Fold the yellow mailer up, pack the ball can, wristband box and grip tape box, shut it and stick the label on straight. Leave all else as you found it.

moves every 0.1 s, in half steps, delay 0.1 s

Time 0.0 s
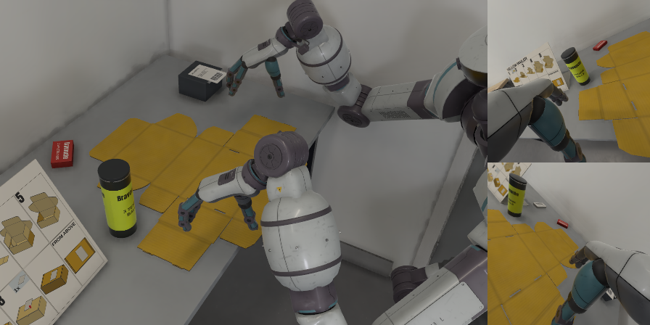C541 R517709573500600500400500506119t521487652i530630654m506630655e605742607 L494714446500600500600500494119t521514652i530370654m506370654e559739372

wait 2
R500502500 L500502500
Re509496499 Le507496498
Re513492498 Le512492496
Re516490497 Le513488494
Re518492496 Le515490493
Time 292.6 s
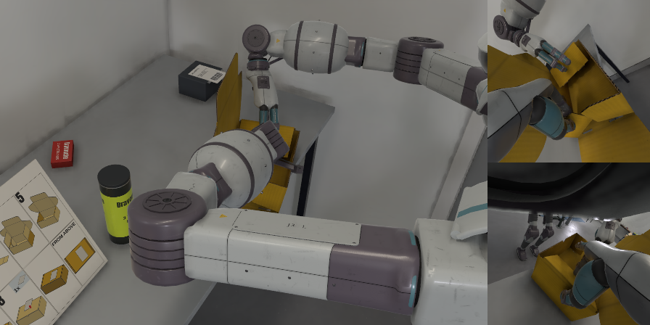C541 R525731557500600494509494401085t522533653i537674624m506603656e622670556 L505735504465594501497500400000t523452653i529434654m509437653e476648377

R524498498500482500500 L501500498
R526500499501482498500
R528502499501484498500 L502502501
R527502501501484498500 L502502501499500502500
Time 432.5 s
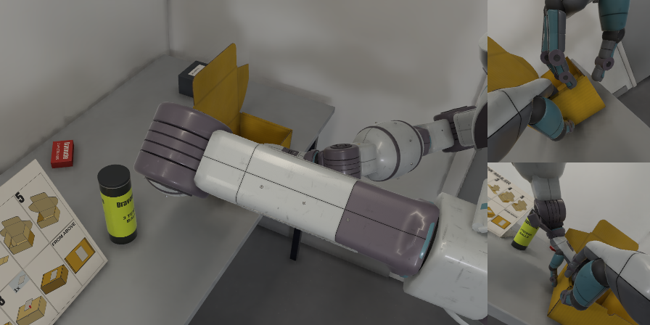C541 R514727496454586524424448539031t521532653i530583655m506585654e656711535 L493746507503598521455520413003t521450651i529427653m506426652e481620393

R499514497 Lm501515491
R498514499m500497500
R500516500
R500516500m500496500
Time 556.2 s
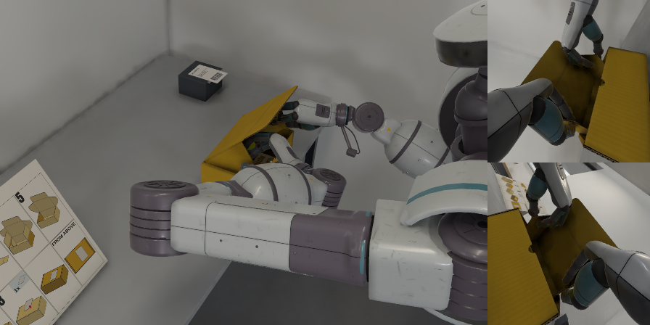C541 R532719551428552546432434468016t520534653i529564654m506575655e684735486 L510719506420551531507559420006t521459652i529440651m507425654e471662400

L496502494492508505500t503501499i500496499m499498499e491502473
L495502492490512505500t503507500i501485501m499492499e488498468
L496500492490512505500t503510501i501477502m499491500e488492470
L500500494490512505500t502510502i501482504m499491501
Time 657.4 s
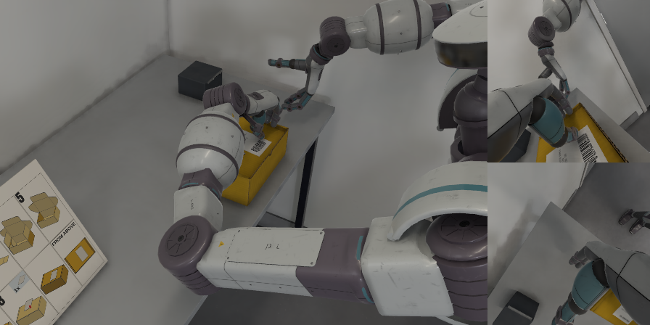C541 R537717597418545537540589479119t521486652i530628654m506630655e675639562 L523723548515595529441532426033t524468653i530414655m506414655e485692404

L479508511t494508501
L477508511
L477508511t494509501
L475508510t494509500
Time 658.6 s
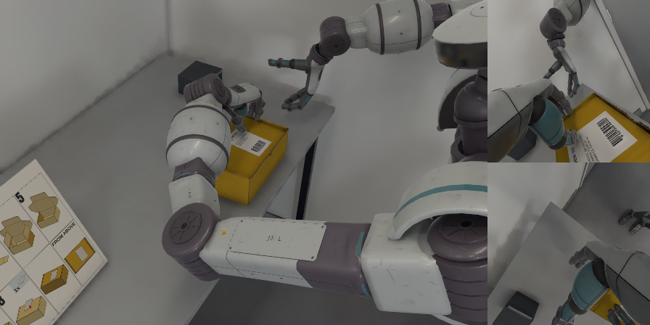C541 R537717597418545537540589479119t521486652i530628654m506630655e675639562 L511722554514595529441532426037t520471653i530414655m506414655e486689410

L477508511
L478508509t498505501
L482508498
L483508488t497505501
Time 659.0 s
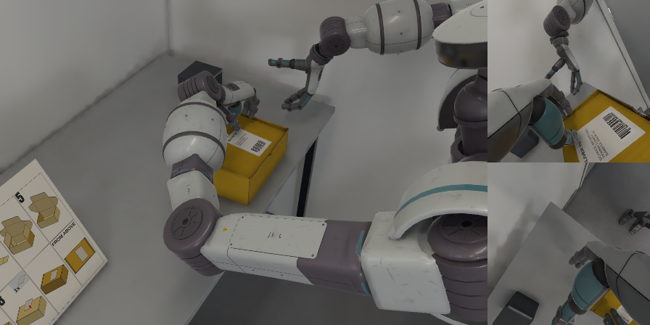C541 R537717597418545537540589479119t521486652i530628654m506630655e675639562 L507722556514595529441532426036t521471653i530414655m506414655e486688412

L486508480
L489508479t499506501
L498510482
L509510486t501507501
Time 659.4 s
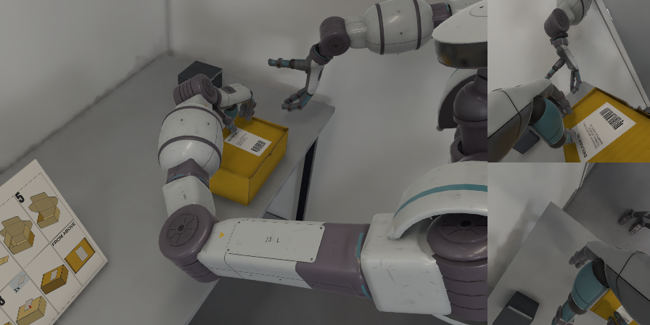C541 R537717597418545537540589479119t521486652i530628654m506630655e675639562 L505722552514595529441532426034t519469653i530414655m506414655e485688408

L519510490t502507501
L521510490t504507502
L521512490t505506502
L519512490t507506501
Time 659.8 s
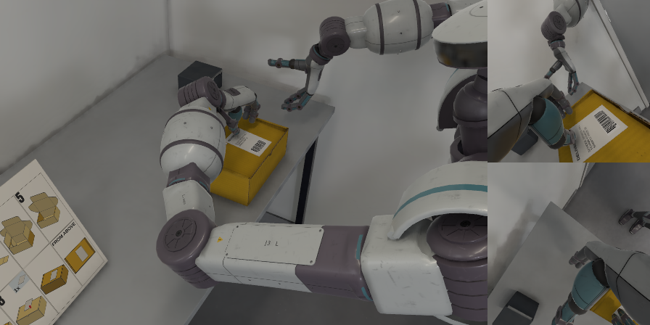C541 R537717597418545536540589479119t521486652i530628654m506630655e675639562 L509722550514595529441532426036t516471653i530414655m506414655e484689406

L521512490t508505501
L521512490
L521512490t507505501
L521510490
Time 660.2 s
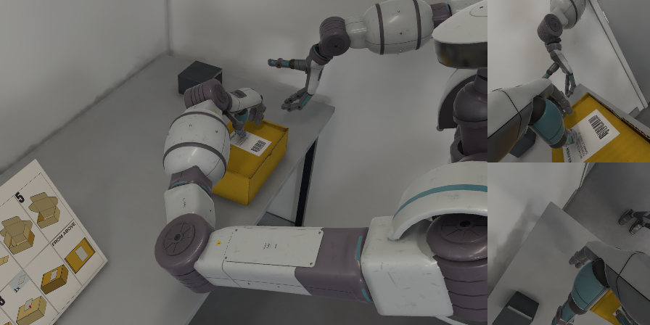C541 R537717597418545536540589479119t521486652i530628654m506630655e675639562 L512722548513595529441531426037t520471654i530414655m506414655e483690404

L522510491t506504500
L521510490t505503500
L521512490
L521510490t502502501
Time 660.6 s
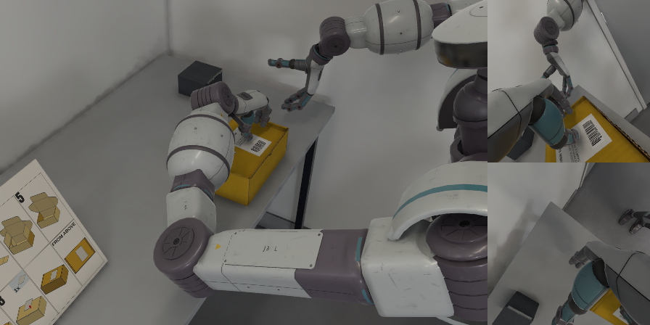C541 R537717597418545536540589479119t521486652i530628654m506630655e675639562 L517723546514595529441531426037t524472653i530414655m506414655e483691402

L521510489
L521510490t501502501
L521512490t501502500
L521510490t501502500
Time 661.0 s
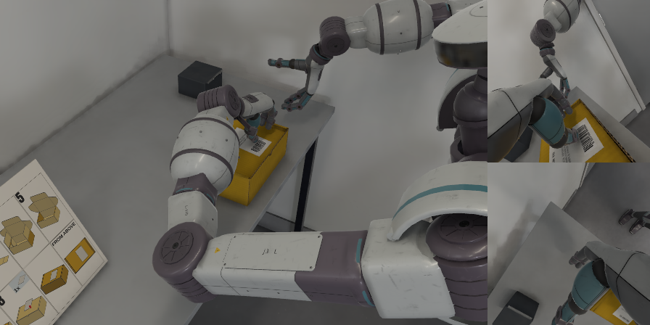C541 R537717597418545537540589479119t521486652i530628654m506630655e675639562 L520723544514595529441531426036t523471654i530414655m506414655e483692400

L521510490
L521510490
L521510490t501503501
L518510492
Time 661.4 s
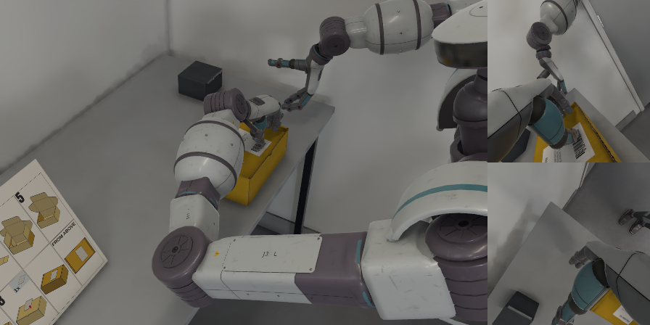C541 R537717597418545537540589479119t521486652i530628654m506630655e675639562 L525724542514595529441531426035t522470653i530414655m506414655e483693398

L513510494
hold
hold
hold
L499508496t503504501
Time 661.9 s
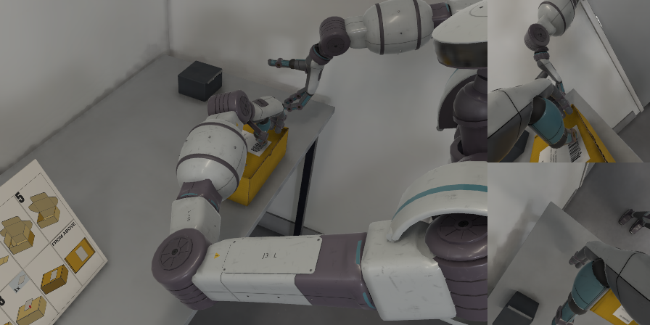C541 R537717597418545537540589479119t521486652i530628654m506630655e675639562 L526724541514595529441531426034t520469653i530414655m506414655e483693398

L496508488
L492508482t503505501
L489508479
L486508484t502507501
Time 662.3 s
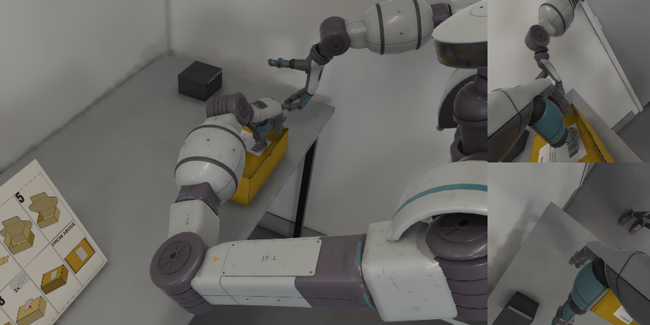C541 R538717597418545537540589479119t521486652i530628654m506630655e675639562 L526724538514595529441532426033t523468653i530414655m506414655e482694396

L482508496t501507501
L480508508t500508501
L479508511t498508501
L477508511t495509501
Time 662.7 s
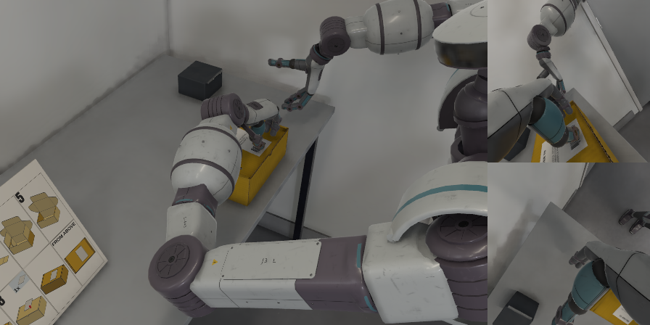C541 R538717597418545537540589479119t521486652i530628654m506630655e675639562 L523724538514595529441532426033t527468653i530414655m506414655e481694394

L475508510t493508501
L477506511t492509501
L476506513t492509501
L476508513t492509500
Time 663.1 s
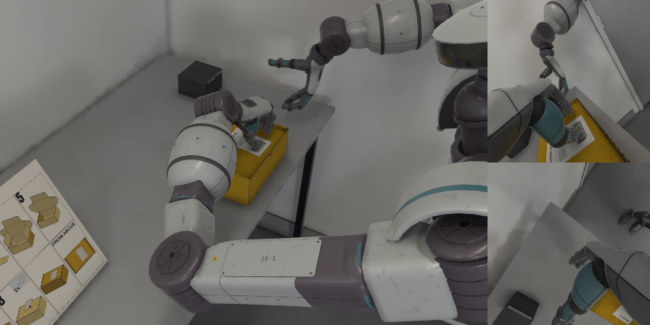C541 R537717597418545537540589479119t521486652i530628654m506630655e675639562 L519723540515595529441532426035t524469653i530414655m506414655e481693396

L477508511
L477508511t493508500
L477506511
L479508511
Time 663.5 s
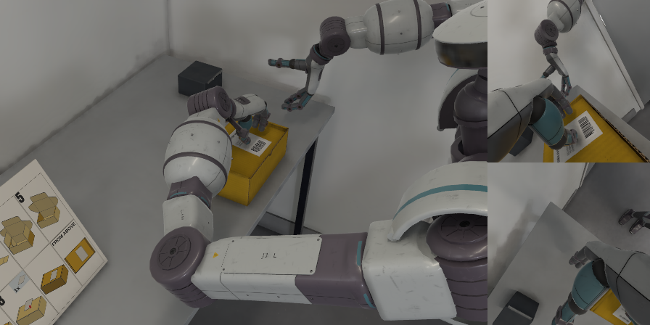C541 R537717597418545537540589479119t521486652i530628654m506630655e675639562 L514723542514595529441532426037t521471653i530414655m506414655e482692397

L477508511t496506501
L477508511
L476506513t497505501
L478508513
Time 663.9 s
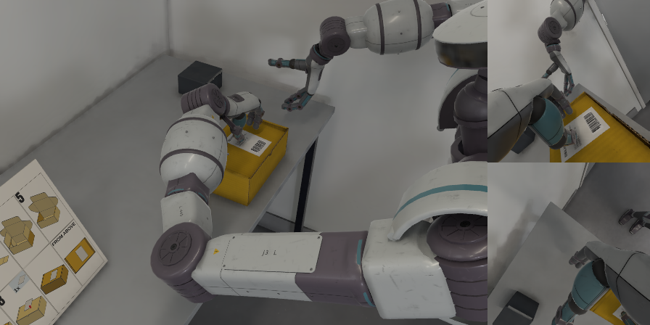C541 R538717597418545537540589479119t521486652i530628654m506630655e675639562 L510722544514595529441532426037t520471653i530414655m506414655e482691399

L479508511t498505501
L477508511t498504501
L477508511
L477508511
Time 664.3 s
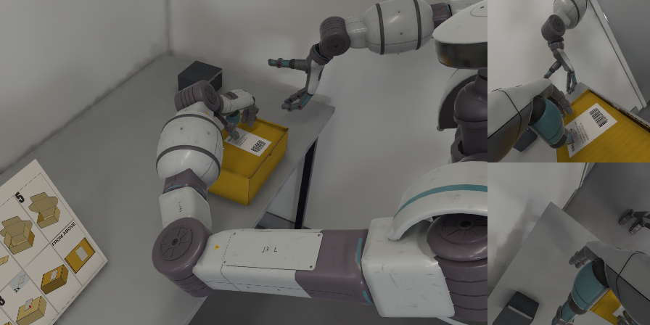C541 R537717597418545537540589479119t521486652i530628654m506630655e675639562 L506722546514595529441532426036t521470654i530414655m506414655e482690402

L479506511t497505500
L479508505
L481508493
L483508481
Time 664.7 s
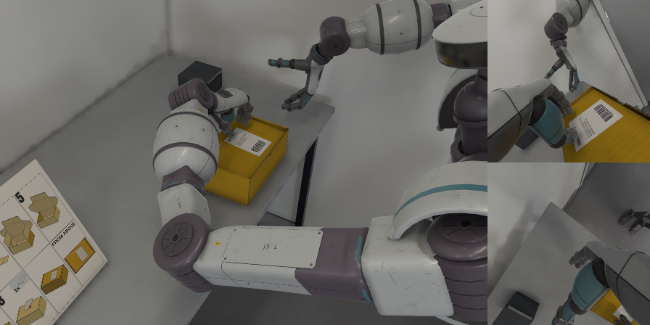C541 R537717597418545537540589479119t521486652i530628654m506630655e675639562 L503722547514595529441532426034t521469653i530414655m506414655e483689403

L485506477
L492508480t499507501
L505508485t500508501
L515510488t501508501
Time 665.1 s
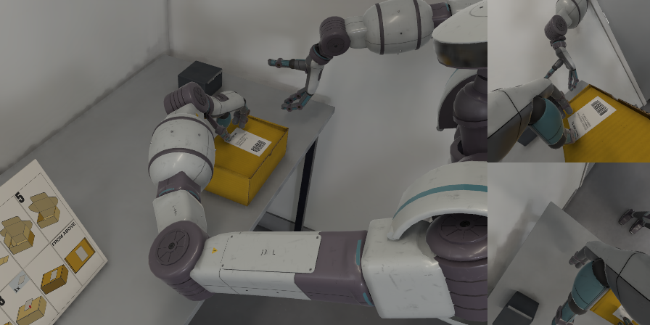C541 R537717597418545537540589479119t521486652i530628654m506630655e675639562 L501722543514595529441532426034t518469653i530414655m506414655e481690399

L519510490t503507501
L519512490t505506501
L519512488t506506501
L521512489t507505502
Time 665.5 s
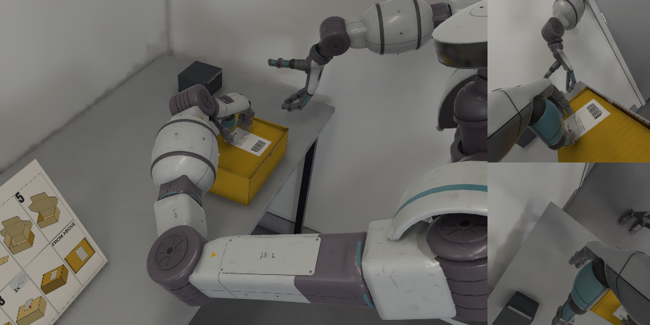C541 R537717597418545537540589479119t521486652i530628654m506630655e675639562 L504722541514595529441531426036t517471653i530414655m506414655e481690397

L521510490t507505502
L521512490t507504502
L521512490t506504501
L522512491t506503501
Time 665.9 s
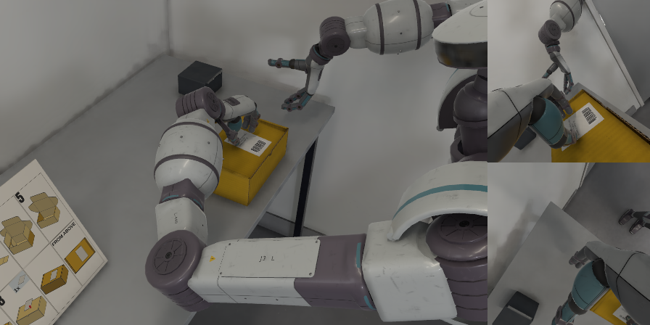C541 R537717597418545536540589479119t521486652i530628654m506630655e675639562 L508722539513595529441531426037t520471654i530414655m506414655e480691395

L521512490t505503500
L521512490t505503500
L521510490
L521510490
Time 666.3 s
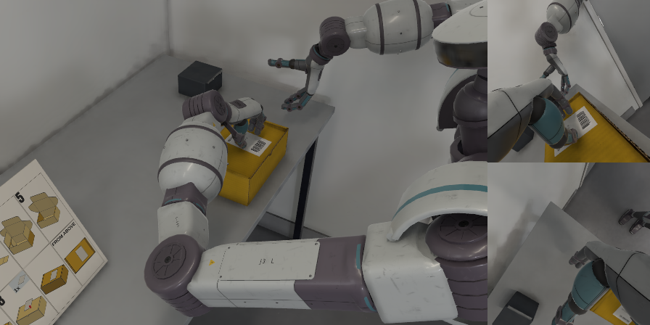C541 R537717597418545536540589479119t521486652i530628654m506630655e675639562 L512723537514595529441531426036t522471653i530414655m506414655e480692393

L521510490t503503501
L521510490
L521510490t502503501
L521510490t501503501
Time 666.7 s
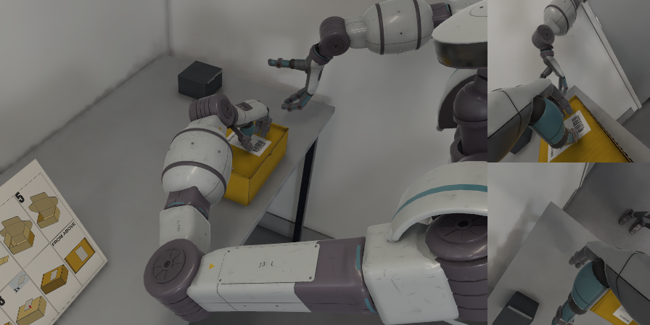C541 R537717597418545536540589479119t521486652i530628654m506630655e675639562 L516723535514595529441531426036t523471653i530414655m506414655e480693391

L521510490t501503500
L521510489t501503500
L521512489t501503500
L517510494
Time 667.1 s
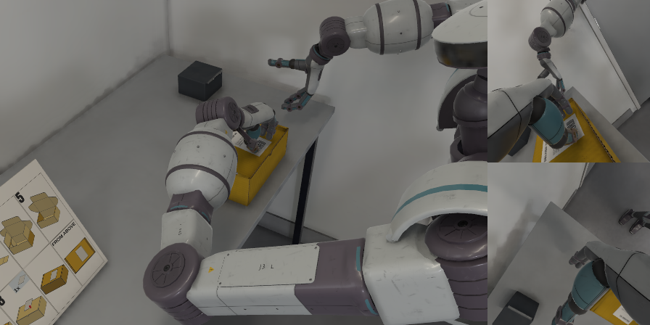C541 R537717597418545536540589479119t521486652i530628654m506630655e675639562 L520724533514595529441531426035t522470653i530414655m506414655e480694389

L510508497t501503501
hold
hold
hold
L497484497t502507501i500496500m500496500
